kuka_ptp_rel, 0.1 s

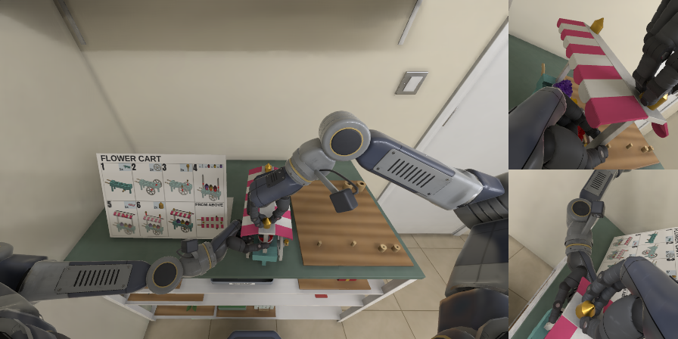R joints 40 92 -68 110 113 -75 -20, 346 -28 252, 0 0 -100, -6 100 0, 8, tips 14 33 124, 23 60 126, 6 53 124, -10 43 56, -22 42 51. L joints 60 74 -132 127 123 24 14, 346 -26 155, -8 -96 -26, -100 8 0, 1, tips 16 -34 124, 17 -54 126, 7 -45 63, -10 -43 56, -22 -42 51. Torso joints 537. Base. Head 0 41. Camera 118 0 606, 75 0 -66, 0 -100 0

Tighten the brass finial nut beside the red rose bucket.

R: GRIP(3.1)
R: SET_thumb({thumb_x -4.0, thumb_y -12.0, thumb_z 3.0})
R: SET_index({index_x 1.0, index_y 8.0, index_z 2.0})
R: SET_middle({middle_x 0.0, middle_y 3.0, middle_z 1.0})
L: GRIP(0.0)
